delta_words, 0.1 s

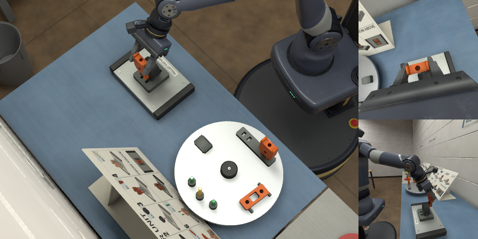R -151 1359 766, -41 83 -37, -67 0 74, 50. Base. Camera 1482, -2 92 40, 100 2 0

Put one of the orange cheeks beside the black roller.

R left 5 down 17 away 9 tipaway 0 close 10
